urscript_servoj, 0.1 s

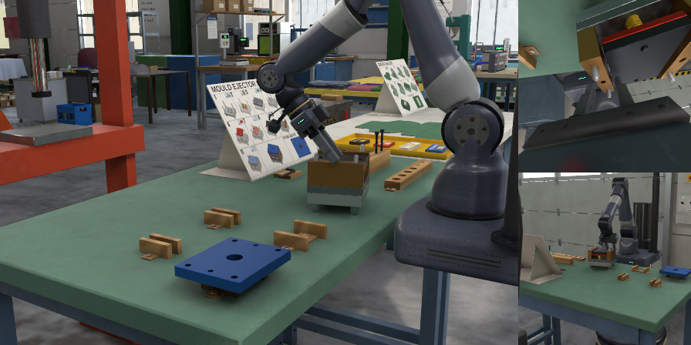R joints -9 34 94 -4 91 -6, 349 27 986, -60 -17 -78, 27 -96 0, 38. Torso joints 513. Base. Camera -176 1190 1252, 52 -82 -23, -85 -53 -1
servoj([-0.1507, 0.5856, 1.6331, -0.0778, 1.5865, -0.0967])
rq_move(167)
set_torso([0.513])
set_base([0.000, 0.000, 0.0000])

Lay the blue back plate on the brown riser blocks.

servoj([-0.1509, 0.5459, 1.6149, -0.0781, 1.6438, -0.1013])
